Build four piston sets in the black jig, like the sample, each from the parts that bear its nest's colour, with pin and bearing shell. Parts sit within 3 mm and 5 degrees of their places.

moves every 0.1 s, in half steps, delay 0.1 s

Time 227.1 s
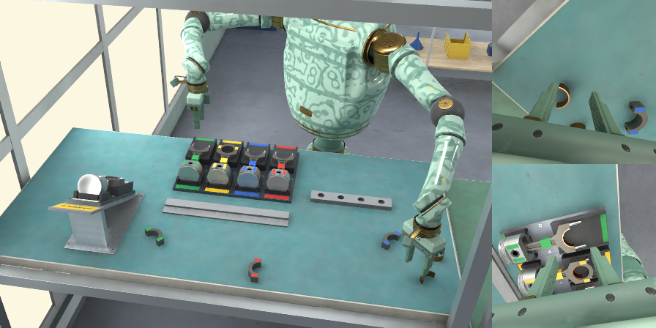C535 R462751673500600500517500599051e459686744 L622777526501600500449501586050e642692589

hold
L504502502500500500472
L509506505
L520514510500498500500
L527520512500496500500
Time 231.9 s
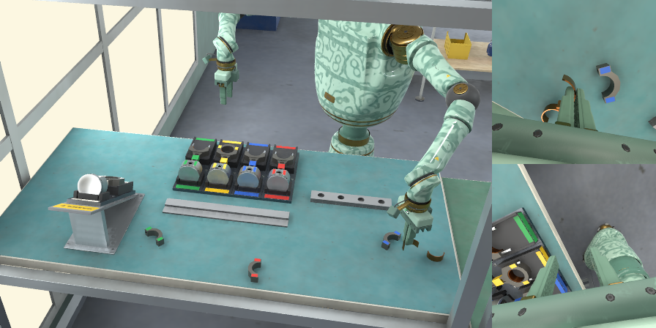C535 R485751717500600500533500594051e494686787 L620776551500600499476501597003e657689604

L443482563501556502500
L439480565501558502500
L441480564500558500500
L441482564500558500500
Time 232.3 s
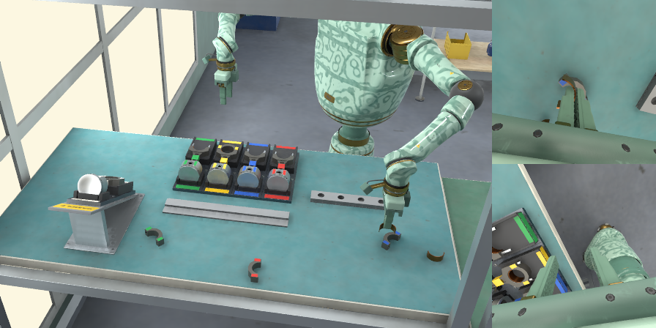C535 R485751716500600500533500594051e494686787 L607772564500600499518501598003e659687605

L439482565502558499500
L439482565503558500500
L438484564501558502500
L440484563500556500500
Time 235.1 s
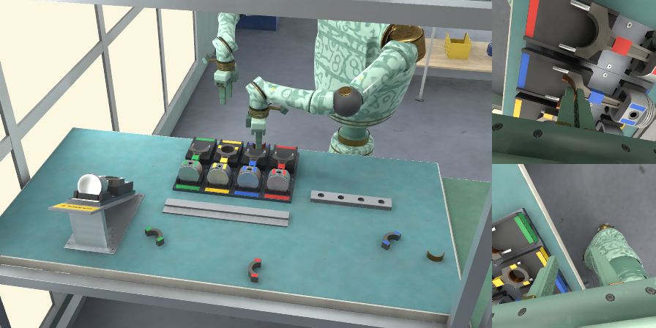C535 R485751717500600500533500594051e494686787 L514768659502600499491500400003e580704628

L489516511500512503500
L497510502
hold
hold
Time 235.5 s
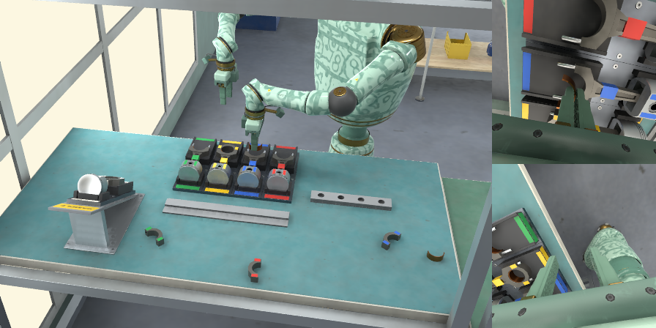C535 R485751716500600500533500594051e494686787 L512771662501600499482499402003e577707633

hold
L503502500
L503504500
L503510500500498500500
L503516500
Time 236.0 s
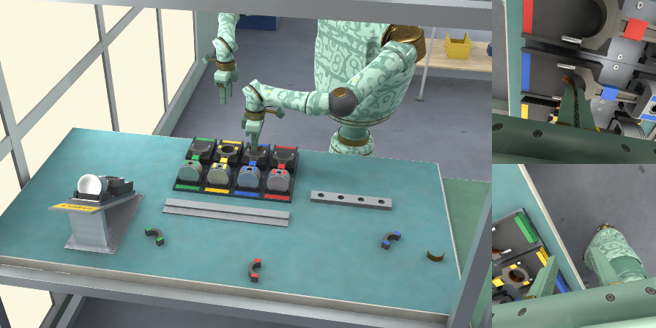C535 R485751716500600500533500594051e494686787 L512772662501600499483499401003e577707633

L501520502
L501520502
L501516502
L500514500
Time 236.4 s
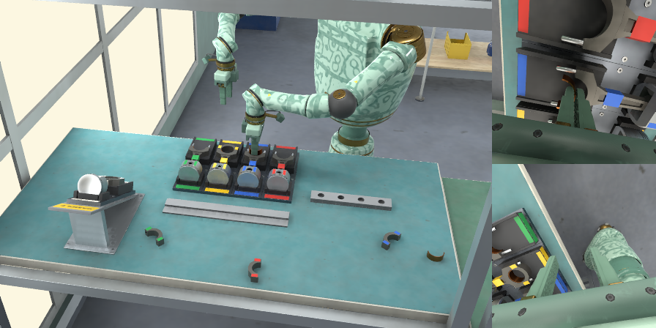C535 R485751716500600500533500594051e494686787 L512777662501600499484499401003e578709634

L502510499
L502506499
hold
hold
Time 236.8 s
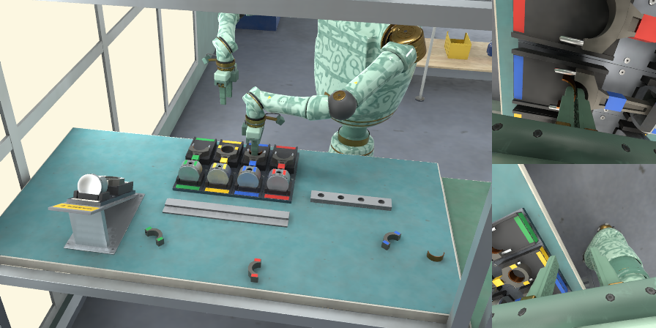C535 R485751716500600500533500594051e494686787 L512779662501600499484499401003e578711634

hold
hold
L501500502
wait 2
L501496502
L501492502
L501486502
L500482500
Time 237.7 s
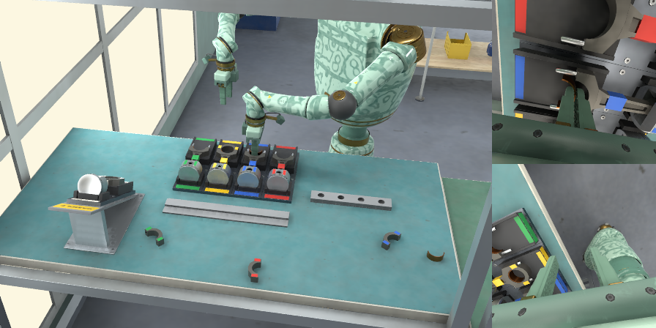C535 R485751716500600500533500594051e494686787 L512778662501600499483499401003e578710634

L500480500
L500478500
L500480500
L499482498
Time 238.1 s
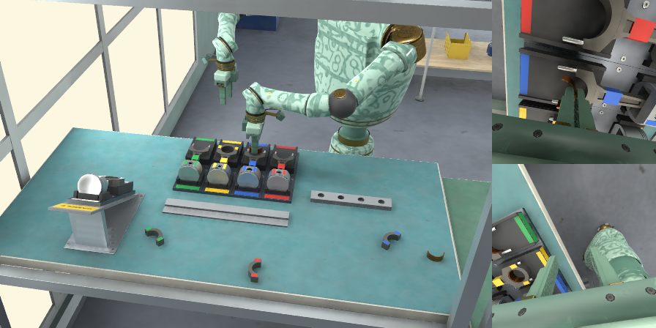C535 R485751716500600500533500594051e494686787 L512774662501600499484499401003e578708633

L500488500500502500500
L500492500
hold
hold
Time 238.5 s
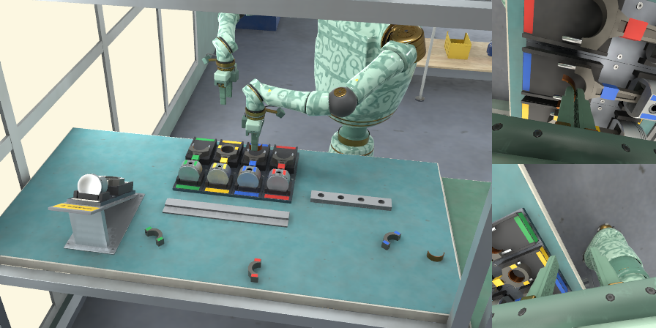C535 R485751716500600500533500594051e494686787 L512771662501600499483499402003e577707633

hold
L501502502
L502506503
L504510502499498498500
L504516502
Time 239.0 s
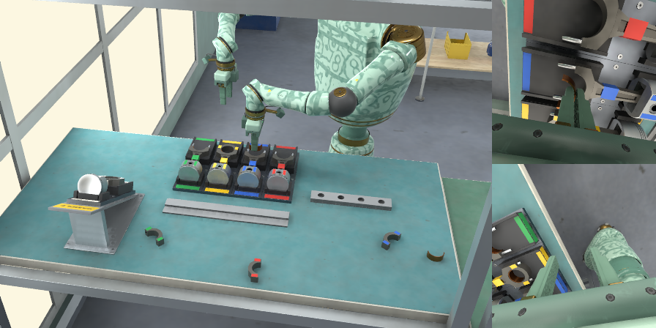C535 R485751716500600500533500594051e494686787 L512772662501600499483499402003e577707633

L503520500
L501520502
L500516500
L500514500
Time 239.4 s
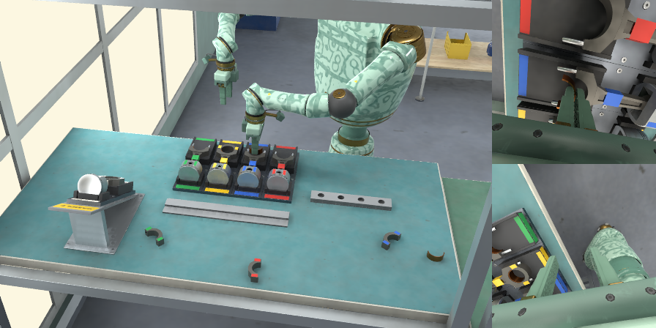C535 R485751716500600500533500594051e494686787 L512776662502600499484499401003e577709634

L500510500
L501506502
hold
hold
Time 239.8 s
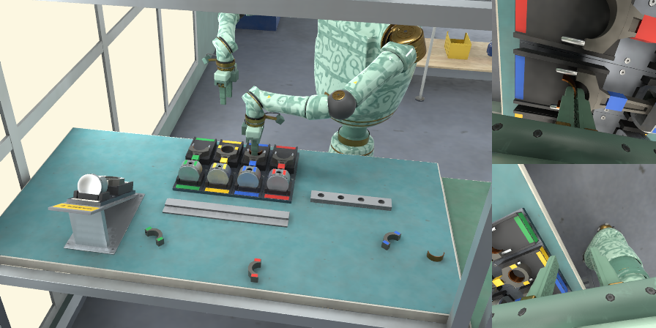C535 R485751716500600500533500594051e494686787 L512779662502600499484499401003e577711635

L502500499
hold
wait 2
L500500500500500500510
L500500500500500500508
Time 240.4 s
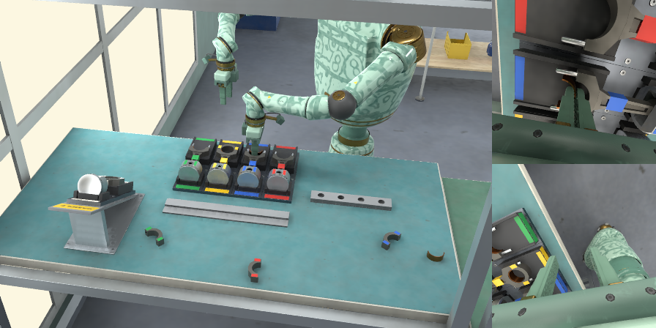C535 R485751716500600500533500594051e494686787 L513779662501600499484499401003e578711635

hold
hold
hold
hold
L501490502
